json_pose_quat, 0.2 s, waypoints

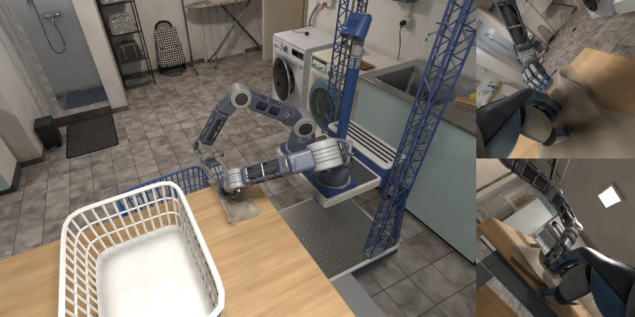R 692 -57 888, 0 71 -71, 0 71 71, 35, tips 13 15 105, 17 63 105, 4 63 106, -11 64 102. L 696 63 892, 0 -1 -100, -11 99 -1, 29, tips 13 -20 104, 18 -60 104, 4 -62 105, -10 -62 102. Camera 980 925 1825, -28 -73 -63, -91 41 -6
{"right": {"position": [0.692, -0.057, 0.888], "rotation": [0.000, 0.000, 0.924, 0.381], "gripper": 0.035, "thumb": [0.013, 0.015, 0.105], "index": [0.017, 0.063, 0.105], "middle": [0.004, 0.063, 0.106], "ring": [-0.011, 0.064, 0.102]}, "left": {"position": [0.696, 0.063, 0.892], "rotation": [0.001, -0.054, 0.999, -0.003], "gripper": 0.029, "thumb": [0.013, -0.020, 0.104], "index": [0.018, -0.060, 0.104], "middle": [0.004, -0.062, 0.105], "ring": [-0.010, -0.062, 0.102]}}

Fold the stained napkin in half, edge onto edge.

{"right": {"position": [0.692, -0.057, 0.889], "rotation": [0.000, -0.001, 0.925, 0.379], "gripper": 0.020, "thumb": [0.013, 0.022, 0.105], "index": [0.017, 0.055, 0.105], "middle": [0.004, 0.053, 0.106], "ring": [-0.011, 0.055, 0.102]}, "left": {"position": [0.692, 0.073, 0.932], "rotation": [-0.001, -0.060, 0.998, -0.007], "gripper": 0.041, "thumb": [0.013, -0.011, 0.105], "index": [0.018, -0.068, 0.105], "middle": [0.004, -0.068, 0.106], "ring": [-0.010, -0.065, 0.102]}}
